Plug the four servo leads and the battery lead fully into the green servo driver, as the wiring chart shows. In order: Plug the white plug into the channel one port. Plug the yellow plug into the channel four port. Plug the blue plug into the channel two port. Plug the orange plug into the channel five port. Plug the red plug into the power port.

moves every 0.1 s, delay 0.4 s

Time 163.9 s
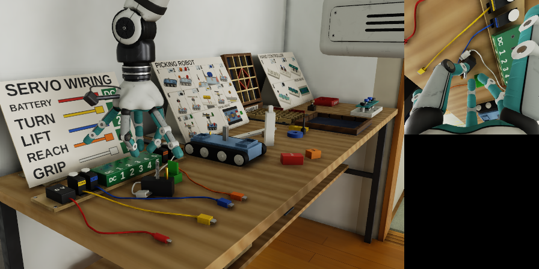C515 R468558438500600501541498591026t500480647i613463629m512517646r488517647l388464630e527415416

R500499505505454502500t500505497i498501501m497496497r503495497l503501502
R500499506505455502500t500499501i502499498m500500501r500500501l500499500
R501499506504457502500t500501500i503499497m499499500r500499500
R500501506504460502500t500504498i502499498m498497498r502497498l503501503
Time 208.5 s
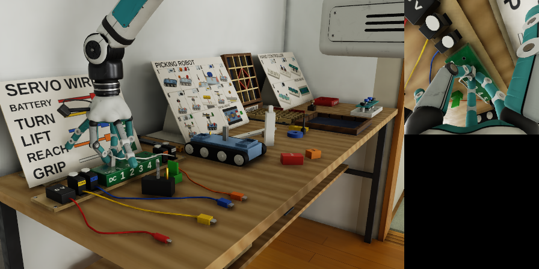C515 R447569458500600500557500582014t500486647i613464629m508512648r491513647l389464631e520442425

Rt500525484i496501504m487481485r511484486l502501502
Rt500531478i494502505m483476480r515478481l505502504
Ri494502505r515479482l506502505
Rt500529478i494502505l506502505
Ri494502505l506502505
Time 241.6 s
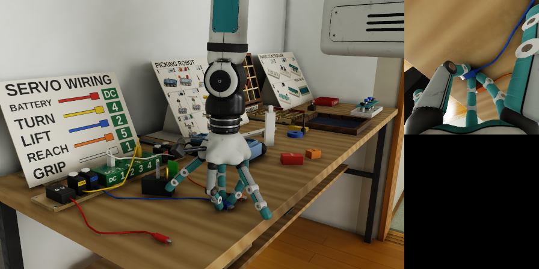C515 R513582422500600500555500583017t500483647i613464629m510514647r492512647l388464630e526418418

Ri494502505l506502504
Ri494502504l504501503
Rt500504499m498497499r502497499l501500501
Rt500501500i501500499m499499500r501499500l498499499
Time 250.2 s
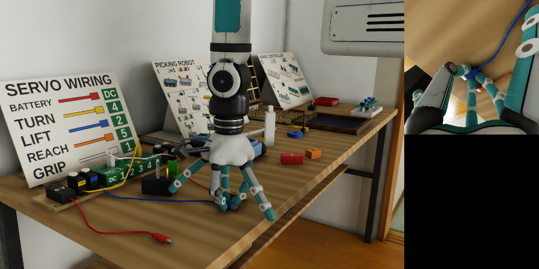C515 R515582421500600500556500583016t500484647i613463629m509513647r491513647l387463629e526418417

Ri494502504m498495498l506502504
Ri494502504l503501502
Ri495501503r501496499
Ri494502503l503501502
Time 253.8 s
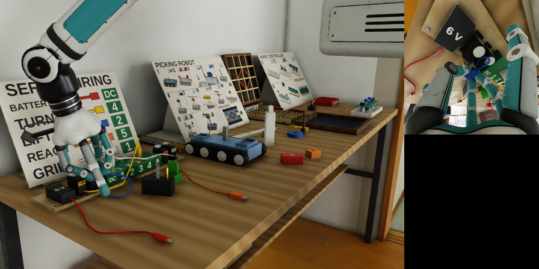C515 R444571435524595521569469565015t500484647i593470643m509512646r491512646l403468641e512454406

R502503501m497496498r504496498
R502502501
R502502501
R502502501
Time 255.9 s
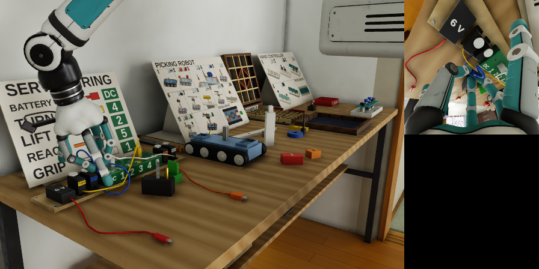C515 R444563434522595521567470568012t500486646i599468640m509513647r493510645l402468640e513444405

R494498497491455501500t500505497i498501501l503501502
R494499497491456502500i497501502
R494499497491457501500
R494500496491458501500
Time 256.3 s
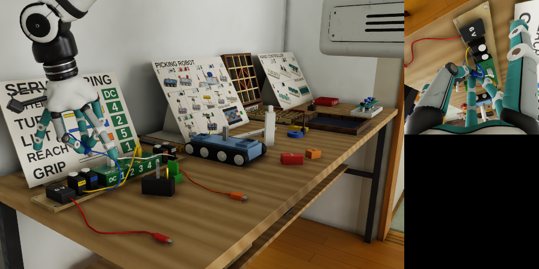C515 R440554432512597520531478592011t500486646i598468641m509513647r493509645l403468641e515435404

R494501496491459501500
R493510496493467500500
R490520494495476500500
R490525494497485500500
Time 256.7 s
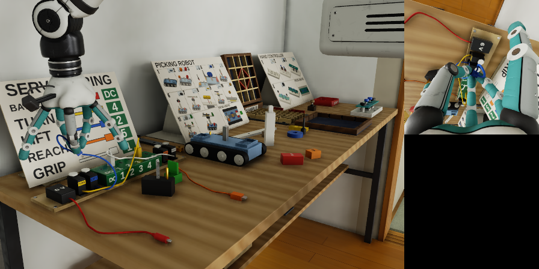C515 R436554430500599510468490594011t500487646i596469642m509513647r493509645l405469643e517431406

R493522495498492500500
R497513497499497500500
R500504498500499500500
hold
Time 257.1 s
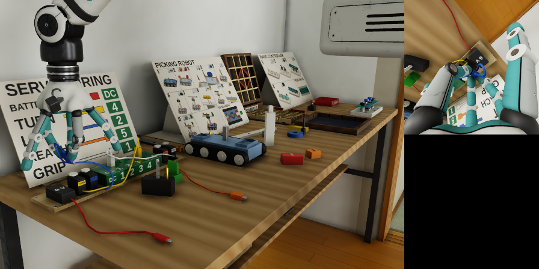C515 R432559428497600499428499569011t500487646i595469643m509513647r493509645l405469643e515438409

Ri499500500m496494496r502499499l501500500
hold
R502501502
R504505505
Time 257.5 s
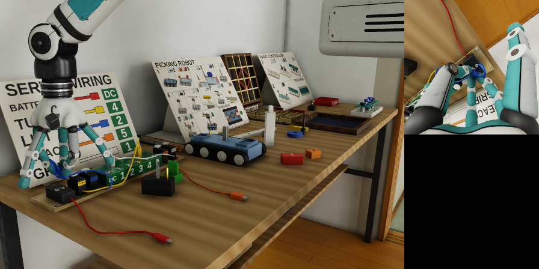C515 R430566426498600497423500563011t500487646i595469643m509513647r493509645l406469643e514446409

R506507506500501501500
R506506505
R505503504500501500500
R504500504
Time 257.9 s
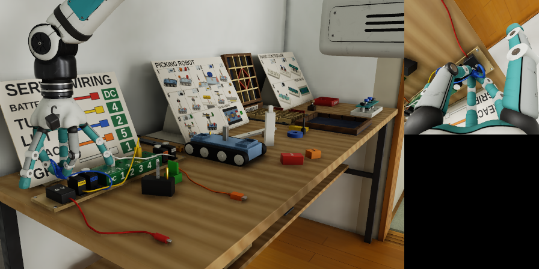C515 R430566426498600497423500563011t500487646i594469643m509513647r493509645l407469643e514446409

R504498504
R504497504
R505496504
R505496505
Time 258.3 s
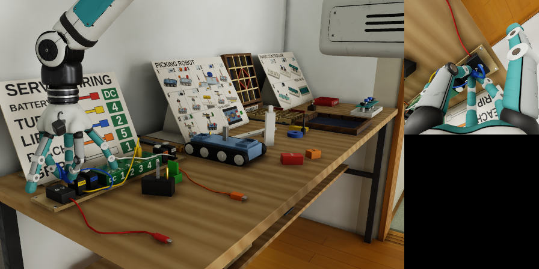C515 R432569429498600497423500564011t500487646i594469643m509513647r493509645l407469643e514447410

R505498505
R505499505
R505500504
R505500504
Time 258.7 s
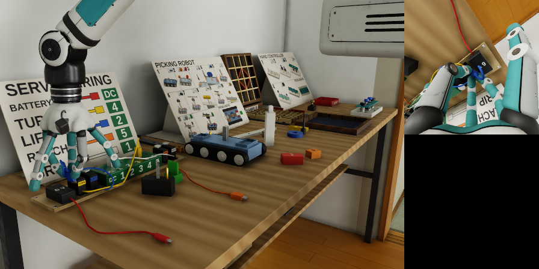C515 R433569430498600497424500564011t500487646i594469643m508513647r494509645l407469643e514446411

R504500503
hold
hold
hold
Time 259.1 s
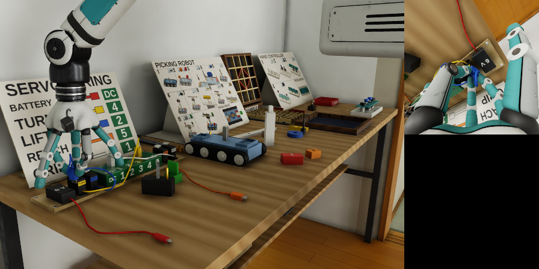C515 R434568432498600497423500564010t500487646i594469643m508514647r494508645l407469643e515444412

R500496498t500507496i501500500m496492496r501498498l499500500
R499492497t500515491i503499499m492486491r506492494l497499499
R500486499t500523484i501500499m487480485r510486488l499500500
R503481502t500524483i498501501m486478483r510486488l502501501
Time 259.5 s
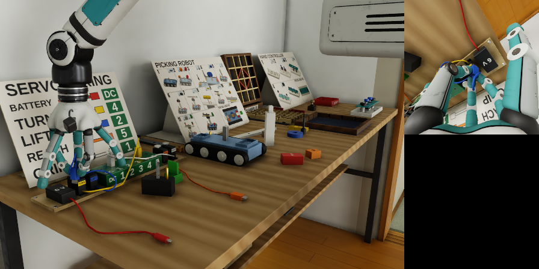C515 R435569433498600497423500564010t500487646i594469643m508513647r494508645l407469643e515444413

R508476512500502501500t500521486m487479485r508490491l504501502
R514475522500504501500t500515490i495502503m491483489r506495495l504501502
R521478535500506501500l504501502
R526484544499506501500
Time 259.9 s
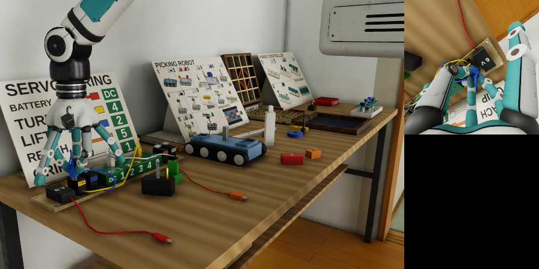C515 R434566433498600497423500564006t500489645i596469642m508514647r496505642l404469642e515443412

R529489549499506501500
R529494549500507501500
R523505538500507501500
R516516525500506501500
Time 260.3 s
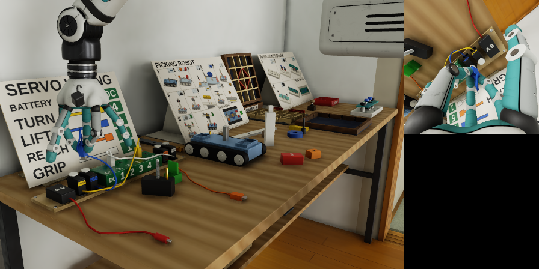C515 R438558439497600498426499567006t500490644i592470644m507515647r495503642l408470644e519433417

R509520513501504500500t500516489m490481488r507494494
R505518506501502500500t500515490m491482489r506495495
R502515502
R502513501500501501500
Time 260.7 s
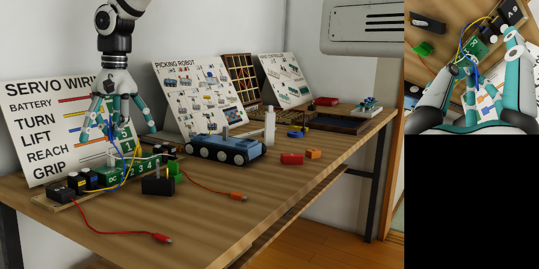C515 R450555461494600497434499575006t500490644i590471645m507515647r495503642l410471645e525429427

R502507500
R502502500
hold
hold
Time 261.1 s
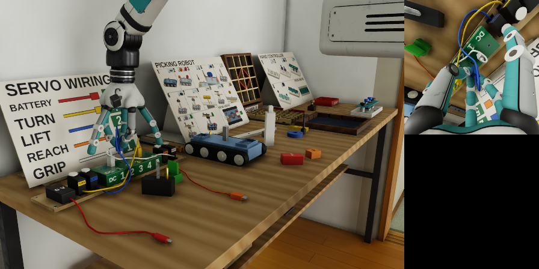C515 R452564465494600498437498578006t500490644i590471645m507515647r495503642l410471645e524434429

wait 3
R502501499501500502500
R502502499502500503500
R502502498503500503500
R502502499503500503500
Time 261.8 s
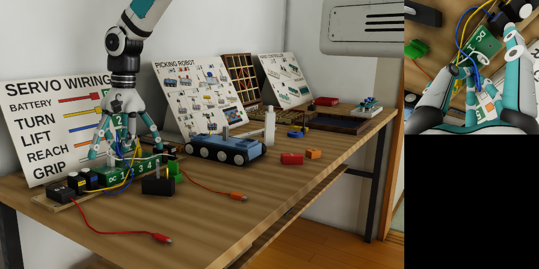C515 R452566465494600498438498578006t500490644i590471645m507515647r495503642l410471645e524435430

R502503499
R502503500
R501502500
R501502500
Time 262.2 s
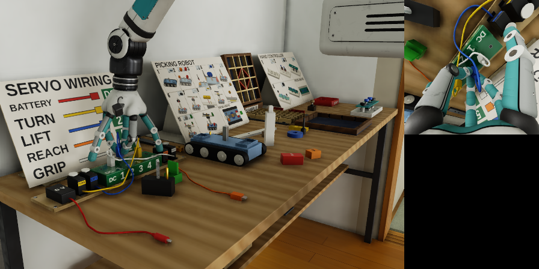C515 R453567465490599501438493578006t500490644i590471645m507515647r495503642l410471645e524434429

R502503499
R502504499
R502504499t500517488m489480486r507493493
Rt500519486m487478484r509491492
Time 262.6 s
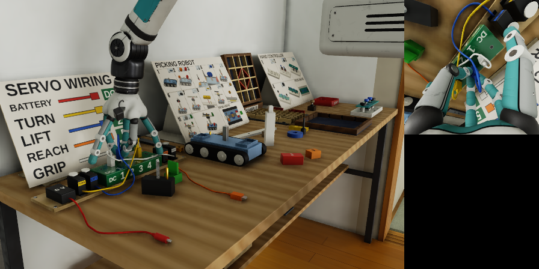C515 R453568465489599502438492578006t500490644i590471645m507515647r495503642l410471645e524434429

Rt500521484m486476482r510490490
Rm487476483
Rt500521485
Rt500520486
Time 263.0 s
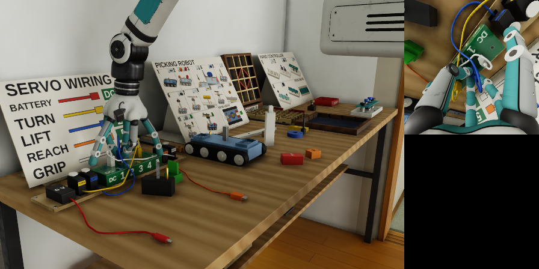C515 R453569465489599502438491578006t500490644i590471645m507515647r495503642l410471645e524435429

R502503499501500501500
R503505498502500503500
R504507497504500504500
R504509497504500504500
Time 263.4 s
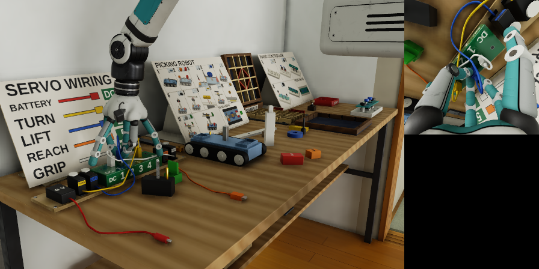C515 R453569465489599502438491578005t500491643i590471645m506516647r495502641l410471645e524435429

R504509497503500504500m488474482r512492491
R503508497502500502500
hold
hold
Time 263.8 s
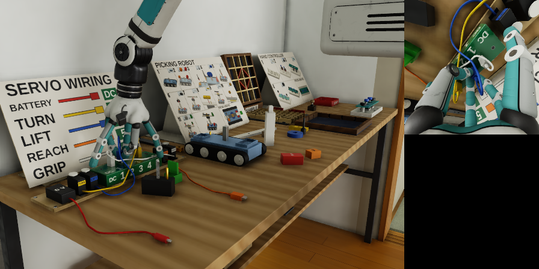C515 R453570465484599506438485577005t500491643i590471645m506516647r495502641l410471645e524434429

R503505498502500499500
R503506497504500498500
R502507496505500498500t500518487m488473481r513493491
R502508496506500498500t500519486m487475483r510491491
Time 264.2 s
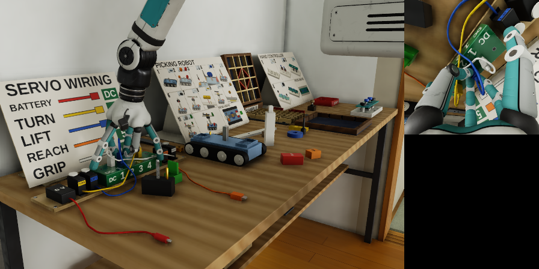C515 R453571464481598509439481577005t500492643i590471645m506516647r495502641l410471645e524433428

R502509496
hold
hold
R501505498
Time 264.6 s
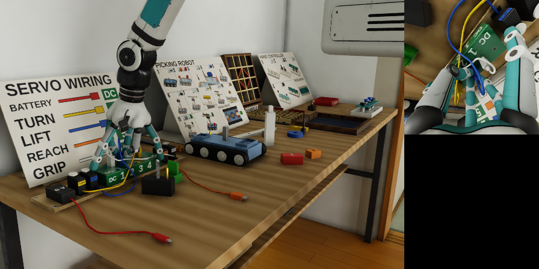C515 R453571464480597512439478576005t500492643i590472645m507516647r495502641l410471645e524432427

R501501500
hold
R501501499
hold
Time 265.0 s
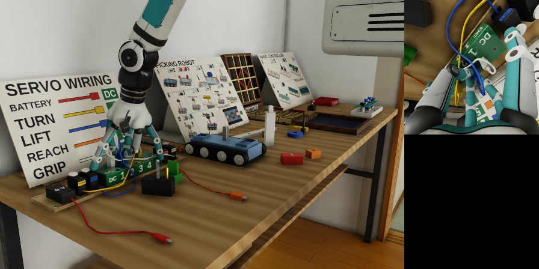C515 R453571464479597513439477576005t500492643i590473645m506517648r495502641l410471645e524432427

hold
Rt500492499i500499500m504505500r496506501
Rt500491499i499500500
Rt500491499i499500500m504506500
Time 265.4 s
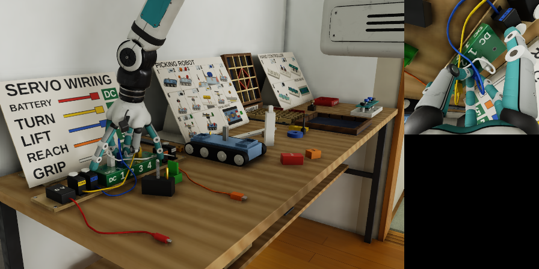C515 R453571464480597513439477576005t500492643i590472645m506517648r495502641l410471645e524431427

Rt500491500i499500500m504506499r496506500
Rt500497501m503504500r496506500
Rt500501502m501502501r496505500
Rm500500501r495507501
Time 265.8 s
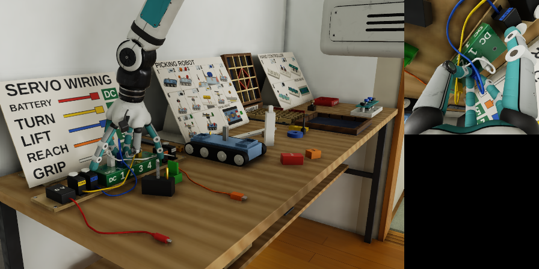C515 R453571464481597514439477576011t500488642i591472645m508519647r493504641l410471645e524431427

Ri499500501r494507502
Rt500501500
hold
hold
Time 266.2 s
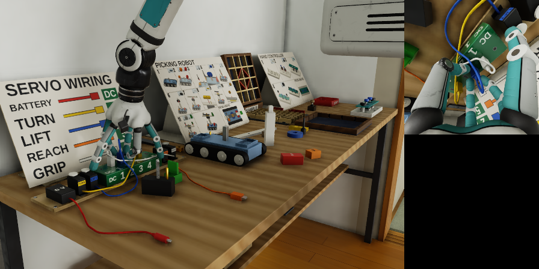C515 R453571464481597514438477575025t500482643i591472644m512524648r488511642l410471645e524431426

R501495499r500501500
R501486500
R500479501t500499501m501499500r501501501
R501477501t500497502m502499499r501501502
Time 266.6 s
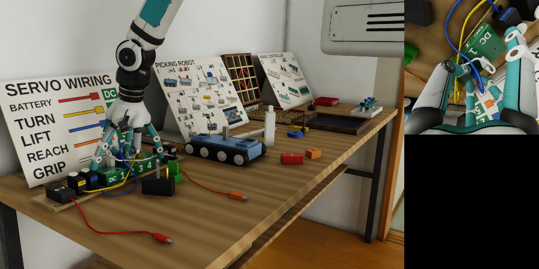C515 R453571464481597514438477575028t500484644i591472645m511523648r483517643l410471645e524431426

R501478501t500496502m503498499r502501502
R500479502t500496502m503499499r502501502
R501487502t500497501
Rt500498501
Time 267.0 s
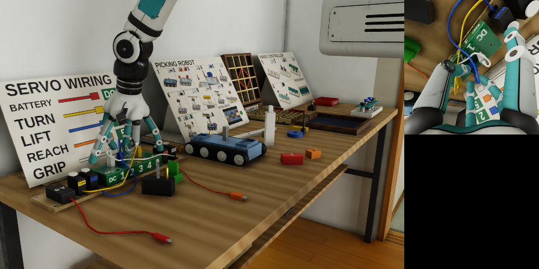C515 R453566464483597516438477575029t500484644i590472645m512523648r483518643l410471645e524428425

R501499500
hold
hold
hold
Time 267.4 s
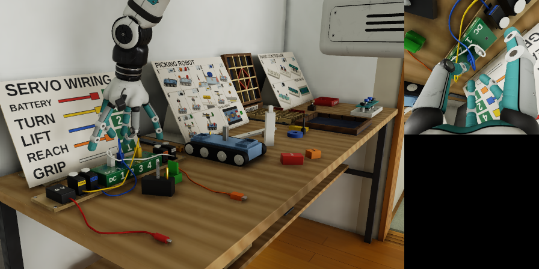C515 R453559465483597516438477575032t500479646i590472645m515522647r485520646l410471645e526423424

R504490498500501500500t500499500i523491484m498497500r501499500l477493484
R508482496500503500500i518493488l483495489
R520482489499510499500i515494489
R533490482497518498500i505498495l491497493
R543495476496522497500i504498497m500499500
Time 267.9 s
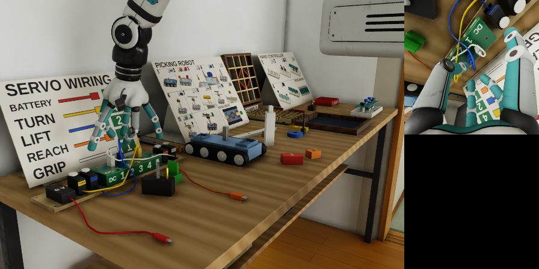C515 R453559465483597516438477575032t500478647i590472645m515522647r485519646l410471645e526423424

R548499474496523497500
R550504473496522498500i505498496
R550510473496521499500i505499495
R550513473496520499500
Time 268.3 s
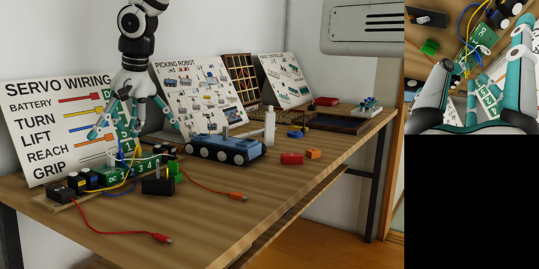C515 R461553461487598516450479584030t500477647i605466636m513519647r486519646l392465633e530414422

R550513473496519499500i503499497
R550513473496519499500i502499498
R550513473496519499500
R548514474496519499500i503499497
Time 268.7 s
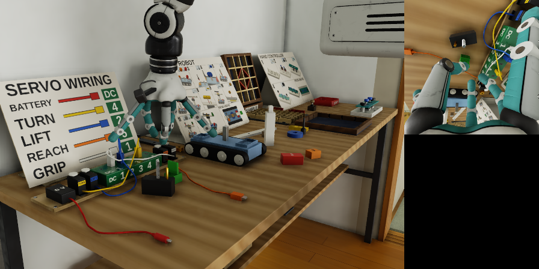C515 R481555449494599514479485597030t500477647i611464631m513519647r486519646l388464630e534406418

R545515476496520499500
R535519482496523500500
R523521488496525501500i503499497
R514520494496523501500
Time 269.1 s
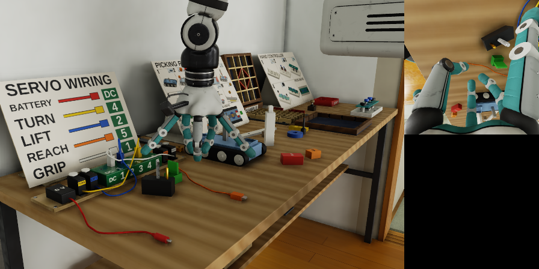C515 R500560439498599510504490599030t500477647i610464632m513518647r486519646l388464630e536403417

R508515497497518501500
R504508499498510501500
hold
hold
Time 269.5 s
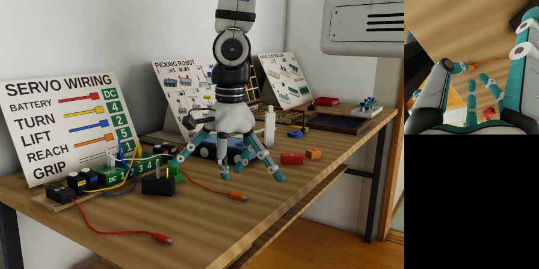C515 R517569429501600504539497592030t500477647i611464631m513518647r486519646l388464630e535406419

hold
hold
hold
hold
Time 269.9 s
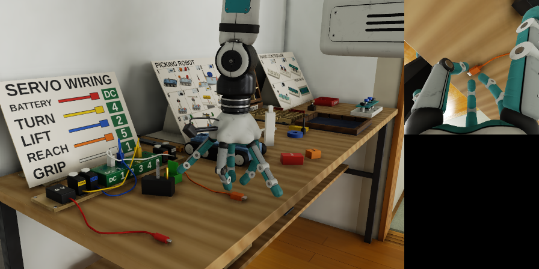C515 R519573428500600501554499584030t500477647i611464631m513518647r486519646l388464630e533410421

R505506505500499500500
R508512509499498500500
R507513510
R505511507
R503509504
R503508501
